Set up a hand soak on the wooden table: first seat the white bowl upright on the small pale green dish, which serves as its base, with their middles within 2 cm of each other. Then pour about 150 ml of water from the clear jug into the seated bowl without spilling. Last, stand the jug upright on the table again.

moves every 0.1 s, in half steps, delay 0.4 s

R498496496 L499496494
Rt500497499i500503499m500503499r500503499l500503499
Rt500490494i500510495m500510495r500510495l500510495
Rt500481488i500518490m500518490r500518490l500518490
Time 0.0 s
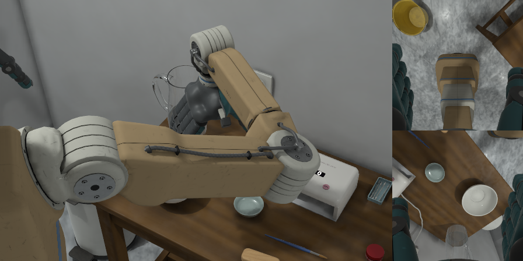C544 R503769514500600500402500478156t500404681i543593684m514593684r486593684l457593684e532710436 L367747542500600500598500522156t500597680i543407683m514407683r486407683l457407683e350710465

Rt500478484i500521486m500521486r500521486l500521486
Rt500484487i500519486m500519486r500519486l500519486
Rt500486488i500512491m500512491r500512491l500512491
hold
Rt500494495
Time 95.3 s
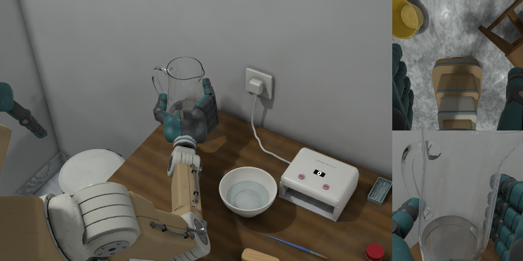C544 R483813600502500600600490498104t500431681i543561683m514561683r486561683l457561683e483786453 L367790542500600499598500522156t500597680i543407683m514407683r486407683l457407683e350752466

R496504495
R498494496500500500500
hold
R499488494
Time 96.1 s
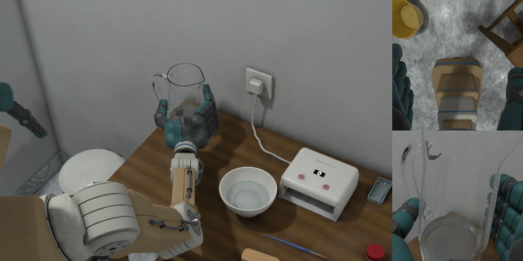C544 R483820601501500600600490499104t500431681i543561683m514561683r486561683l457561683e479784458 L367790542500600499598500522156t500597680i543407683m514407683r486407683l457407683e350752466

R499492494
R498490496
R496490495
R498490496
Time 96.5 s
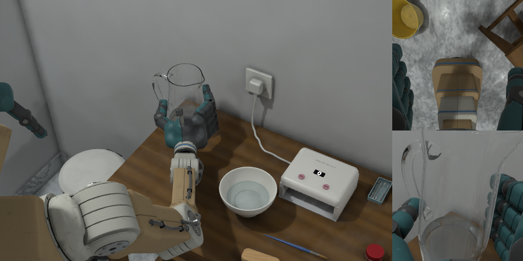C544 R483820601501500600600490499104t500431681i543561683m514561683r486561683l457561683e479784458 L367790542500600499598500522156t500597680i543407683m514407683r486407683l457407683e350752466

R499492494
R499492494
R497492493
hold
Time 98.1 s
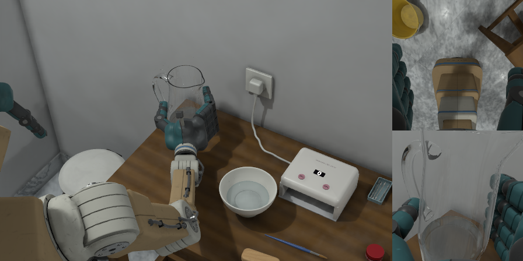C544 R483822601501500600599490499104t500431681i543561683m514561683r486561683l457561683e478783460 L367790542500600499598500522156t500597680i543407683m514407683r486407683l457407683e350752466

hold
hold
hold
R496496495500500500500t500520501i500491500m500491500r500491500l500491500
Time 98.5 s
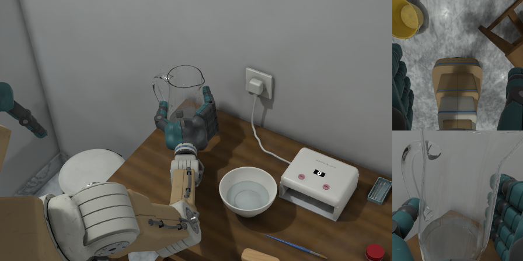C544 R483822601501500600599490499104t500431681i543561683m514561683r486561683l457561683e478784460 L367790542500600499598500522156t500597680i543407683m514407683r486407683l457407683e350752466

Rt500507501i500497500m500497500r500497500l500497500
Rt500499500i500501500m500501500r500501500l500501500
Rt500499500i500501500m500501500r500501500l500501500
Rt500498500i500502500m500502500r500502500l500502500
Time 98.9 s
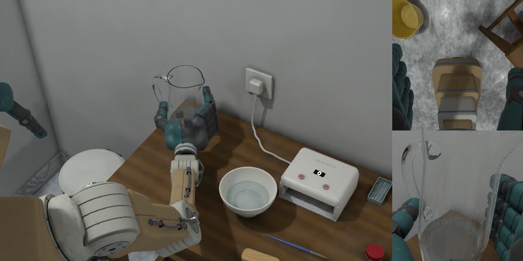C544 R483822601501500600599490499104t500431681i543561683m514561683r486561683l457561683e478784460 L367790542500600499598500522156t500597680i543407683m514407683r486407683l457407683e350752466

R499496494t500498500i500502500m500502500r500502500l500502500
Rt500494500i500507500m500507500r500507500l500507500
R499494494t500489500i500513500m500513500r500514500l500515500
Rt500484500i500517500m500517500r500517500l500517500
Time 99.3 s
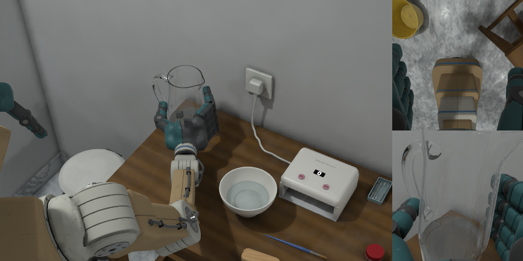C544 R483822601501500600600490499108t500429680i543563683m514563683r486563683l457563683e478783460 L367790542500600499598500522156t500597680i543407683m514407683r486407683l457407683e350752466

Rt500483500i500516500m500516500r500516500l500516500
Rt500482498i500517500m500517500r500517500l500517500
Rt500489499i500512500m500512500r500512500l500512500
Rt500495500
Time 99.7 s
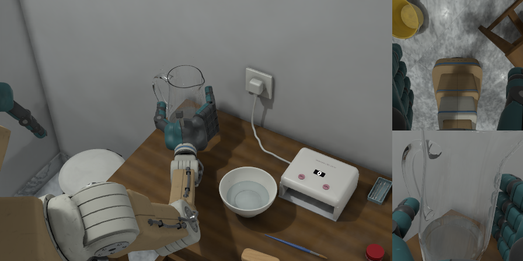C544 R483822601501500600600490499125t500422681i543573684m514573684r486573684l457573684e478783460 L367790542500600499598500522156t500597680i543407683m514407683r486407683l457407683e350752466

hold
hold
hold
hold
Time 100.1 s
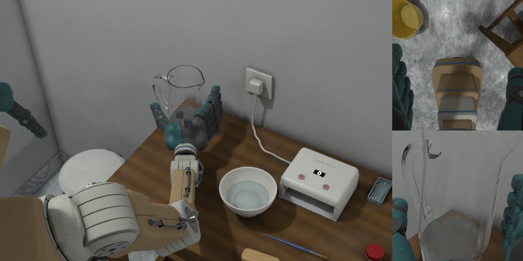C544 R483822601501500600600490499156t500404680i543592684m514592684r486592684l457592684e478783460 L367790542500600499598500522156t500597680i543407683m514407683r486407683l457407683e350752466

hold
R498494492
R499494487
R499492483
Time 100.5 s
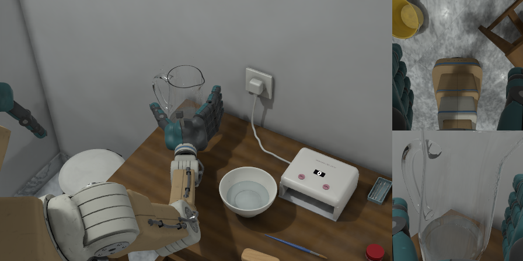C544 R483822601501500600600490499156t500403680i543593683m514593683r486593683l457593683e478783460 L367790542500600499598500522156t500597680i543407683m514407683r486407683l457407683e350752466

R498490480
R498492473
R497490467
R497488463
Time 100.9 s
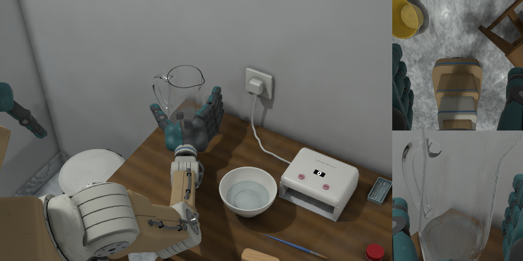C544 R483822600501500600600490499156t500404680i543593683m514593683r486593683l457593683e479784459 L367790542500600499598500522156t500597680i543407683m514407683r486407683l457407683e350752466

R498484461
R500480460
R498476458
R496472455
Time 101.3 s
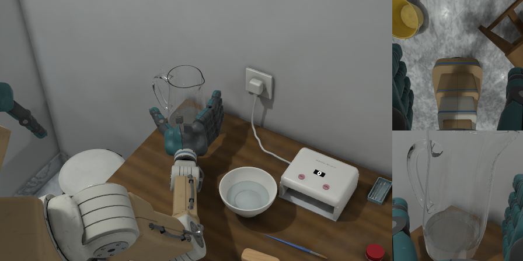C544 R483821595501500600600490499156t500404680i543593683m514593683r486593683l457593683e481787453 L367790542500600498598500522156t500597680i543407683m514407683r486407683l457407683e350752466

R493468451
R487464449
R482462451
R479460451
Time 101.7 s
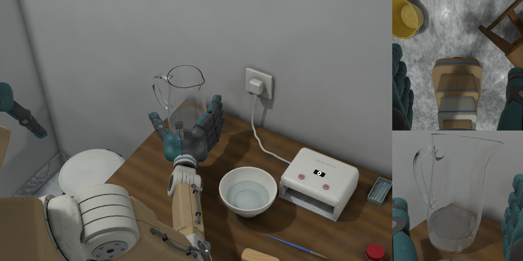C544 R483819587501501600600490499156t500404680i543593683m514593683r486593683l457593683e485790443 L367790542500600498598500522156t500597680i543407683m514407683r486407683l457407683e350751466

R479458451
R478458453
R479458458
R483460463
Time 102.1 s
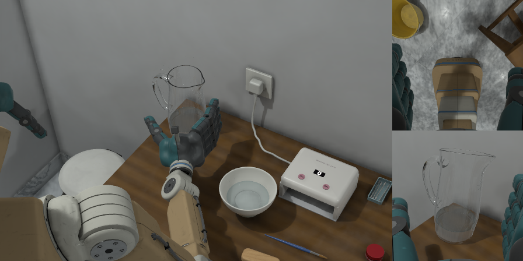C544 R481813577501501600600490499156t500404680i543593683m514593683r486593683l457593683e488793431 L367790542500600498598500522156t500597680i543407683m514407683r486407683l457407683e350751466

R487462468
R494468472
R497472479
R498478485
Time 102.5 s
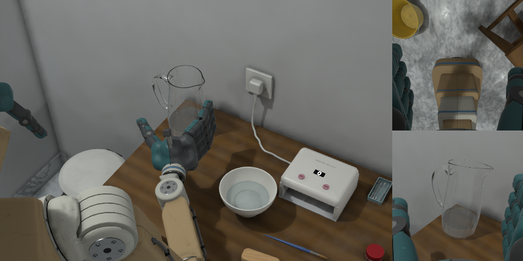C544 R477807568502501600600490498156t500404680i543593683m514593683r486593683l457593683e490794421 L367790542500600498598500522156t500597680i543407683m514407683r486407683l457407683e350751466

R498484489
hold
hold
hold
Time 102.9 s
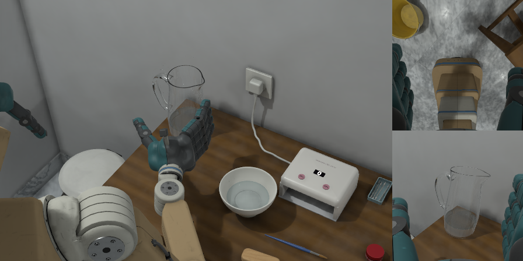C544 R476801563502501600600490499156t500404680i543593683m514593683r486593683l457593683e491794415 L367790542500600499598500522156t500597680i543407683m514407683r486407683l457407683e350751466

hold
R499494497
hold
hold
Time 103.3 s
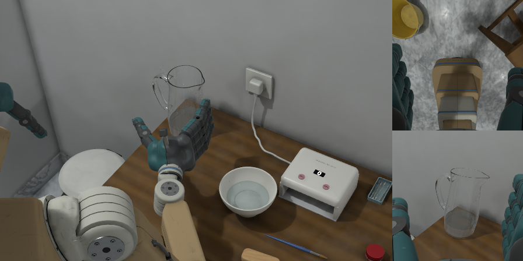C544 R475799562501500600599490499156t500404680i543593683m514593683r486593683l457593683e492794414 L367790542500600499598500522156t500597680i543407683m514407683r486407683l457407683e350751466

hold
hold
hold
hold
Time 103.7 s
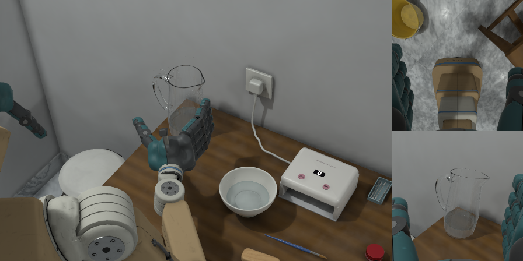C544 R476799562501500600600490499156t500404680i543593683m514593683r486593683l457593683e492794414 L367790542500600499598500522156t500597680i543407683m514407683r486407683l457407683e350751466

hold
hold
hold
hold
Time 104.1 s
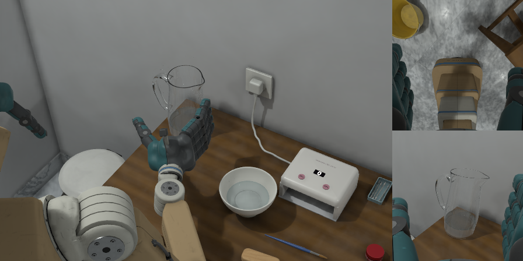C544 R476799562501500600600490499156t500404680i543593683m514593683r486593683l457593683e492794414 L367790542500600499598500522156t500597680i543407683m514407683r486407683l457407683e350751466

hold
hold
hold
hold
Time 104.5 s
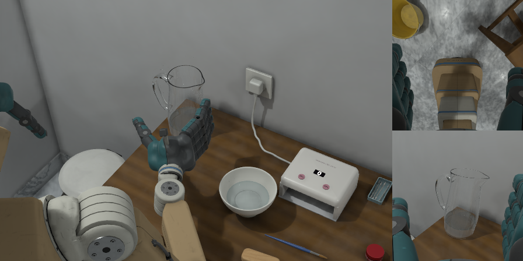C544 R476799562501500600600490499156t500404680i543593683m514593683r486593683l457593683e492794414 L367790542500600499598500522156t500597680i543407683m514407683r486407683l457407683e350751466

done
